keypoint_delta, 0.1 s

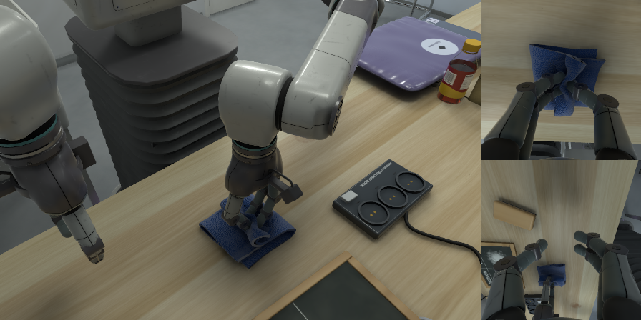R -200 376 263, 0 100 0, -66 0 76, 41, tips 0 -29 145, 12 28 147, -12 28 147. L 13 481 371, 0 100 0, -77 0 -64, 0, tips 0 16 144, 12 -1 145, -12 0 146. Camera 517, -1 69 73, 100 2 0

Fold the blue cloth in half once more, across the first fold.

R500500500497500503503500496t500500500i500500500m500500500 L500499498479500482515502512t500513500i500475501m500477501
